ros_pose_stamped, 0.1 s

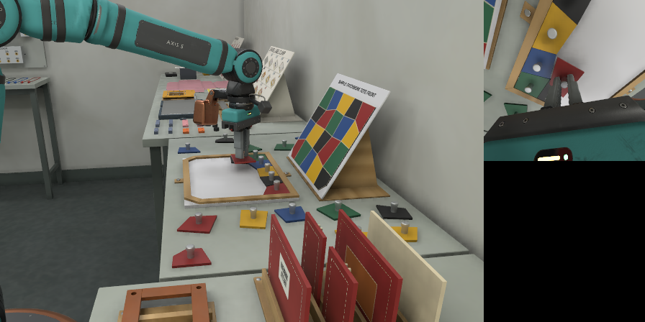R 562 438 51, 0 0 -100, -42 -91 0, 13. Camera 744 -624 383, -16 94 -31, 99 17 -1
pose: {position: {x: 0.5620, y: 0.4380, z: 0.0510}, orientation: {x: 0.977, y: -0.214, z: -0.001, w: 0.001}}
gripper: {position: 0.0133}

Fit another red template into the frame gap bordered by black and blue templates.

pose: {position: {x: 0.5607, y: 0.4390, z: 0.0375}, orientation: {x: 0.977, y: -0.211, z: -0.002, w: 0.000}}
gripper: {position: 0.0003}
